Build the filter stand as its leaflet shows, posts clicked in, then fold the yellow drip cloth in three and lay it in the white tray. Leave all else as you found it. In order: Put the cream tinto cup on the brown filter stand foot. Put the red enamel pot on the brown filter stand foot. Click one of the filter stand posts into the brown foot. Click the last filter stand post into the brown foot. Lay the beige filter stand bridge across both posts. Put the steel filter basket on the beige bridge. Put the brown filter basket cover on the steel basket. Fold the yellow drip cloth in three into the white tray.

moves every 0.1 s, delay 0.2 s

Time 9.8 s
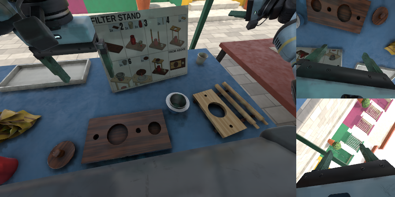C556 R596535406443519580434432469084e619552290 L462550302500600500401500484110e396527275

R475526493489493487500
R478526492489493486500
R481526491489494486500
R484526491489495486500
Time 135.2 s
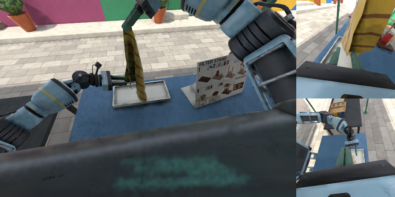C556 R480538351428564474466500594002e574531318 L470608354589534531533500406034e387580268

hold
hold
hold
hold
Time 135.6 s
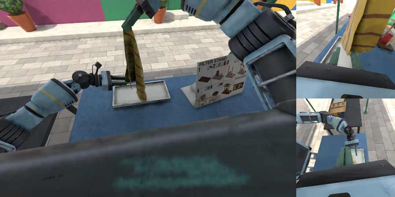C556 R480538351428564474466500594002e574531318 L470608354589534531533500406034e387580268

hold
L500499499501501500466
hold
hold
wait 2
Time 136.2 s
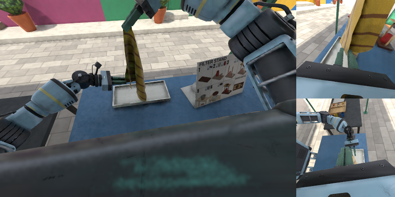C556 R480538351428564474466500594002e574531318 L470608354589534530532501405007e387580268

hold
hold
hold
hold
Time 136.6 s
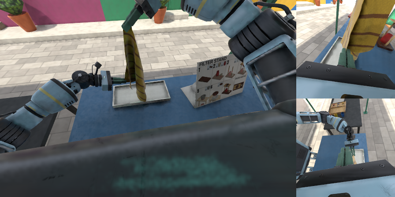C556 R480538351428564474466500594002e574531318 L470608354589534530532501405002e387580268

hold
R502500501503497499500 L499496501500500502500
R505501503507493499500 L498492502500499504500
R506501505511491498500e497492499 L497489503500499506500
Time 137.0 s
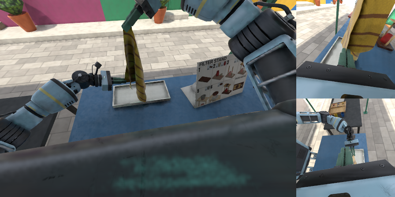C556 R480538351428564474466499594002e574531318 L470608354589534530532501405002e387580268

R507503506513490498500e496491500 L496487503500499507500
R508502506514488498500 L495485503500499507500
R509501507514488498500 L495485504500499508500
R509502507514488497500 L495486504499499508500
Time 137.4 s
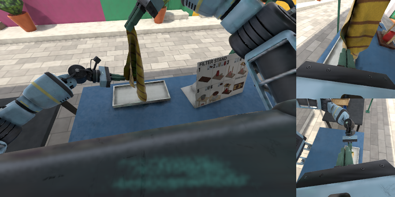C556 R483538353434571475452485587002e572529318 L468602355585542532533504406002e385574270

R508502507514488497500 L495485504500499507500
R507502507515488498500 L495485504500499507500
R508502507514488498500 L496485504500499508500
R509502507514488497500 L496484504500499508500
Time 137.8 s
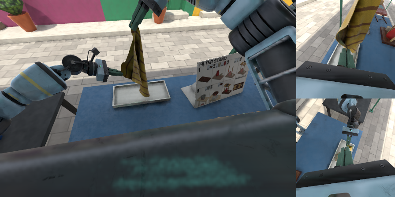C556 R487539356440577479438472574002e570526318 L466596357580550533534507406002e383566272

R508502507513487497500 L496486503500499508500
R508503507512486497500 L495487504500499507500
R508504507512486496500 L495487504500500507500
R508504507512486496500 L495487504500500508500
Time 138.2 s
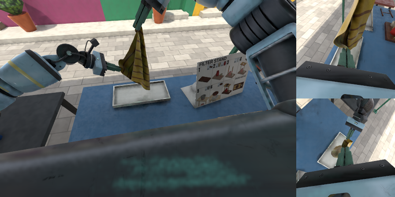C556 R491540360447584485423461550002e570525318 L464589359572560534534512407002e382558274

R508504507511486496500 L496488504499499508500
R509504506510486495500 L496489504499499507500
R508505506510485495500 L495488504500500507500
R508504507510485495500e498494498 L495488503500500508500
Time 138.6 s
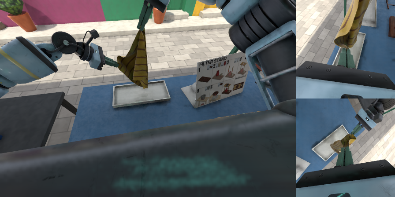C556 R494542363456589490412459525002e568524317 L462584361565568534533514407002e384551277

R508504507510486495500 L495488503500499508500
R508504507511486495500 L495488504500499507500
R508505507511485495500 L495489504499500507500
R509505507509485495500 L495490504499500508500
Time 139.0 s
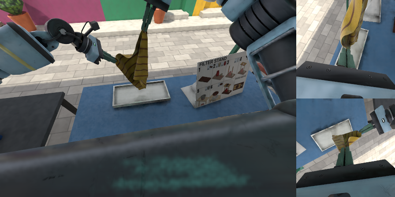C556 R498544366464593495407464499002e567522317 L460579362556575534532518407002e385545279

R509505507508485495500 L495490504500500508500
R508506507508484494500 L495491504500499508500
R508506506507484493500 L496492504499499507500
R508507506507484493500 L496492504499500507500
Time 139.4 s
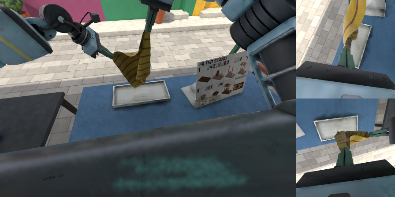C556 R501546368471596500407472476002e567521317 L458575364548581534530521407002e388539281

R509507507506484493500 L495494504499500508500
R509508507506484492500 L495493504499500508500
R508507507506484492500 L495493503499500507500
R507507506506484493500e500497499 L495493503500500507500
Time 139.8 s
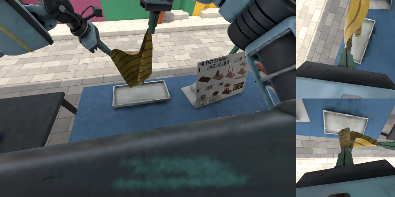C556 R506549372482598505415487448002e566521317 L456571366537587532528523407002e392534284

R508507507506484493500 L495494504500500508500
R509506507506484493500 L495493504499500508500
R508508507505484493500 L496495504499500507500
R508508507505484492500 L495495504499500507500
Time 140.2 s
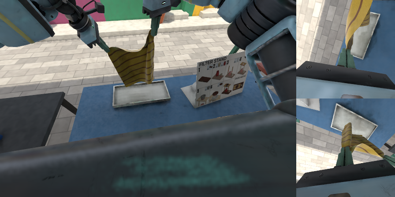C556 R509552375492599511430502429002e566521317 L453568368527591532525525406002e396530286

R508508507504484491500 L495496504499500508500
R508508507504484491500 L495498504499500508500
R508509507503484491500 L495499504499500507500
R509509507502484491500 L495500504499500507500
